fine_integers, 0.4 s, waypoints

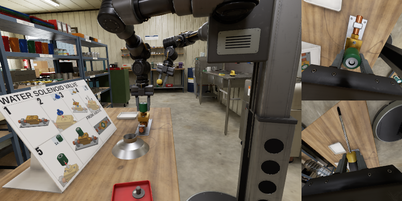R 406 -242 195, 26 30 -92, -96 0 -28, 27. L 436 13 103, 0 0 -100, -97 -24 0, 44. Camera 138 759 336, 31 -92 -23, -95 -32 -3
40617,-24246,19461,-19740,18867,259,2689,43568,1276,10302,24683,-19411,88,4369

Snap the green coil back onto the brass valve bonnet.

40589,-24229,19498,-19736,18866,255,0,43583,1361,9142,24699,-19419,135,3368
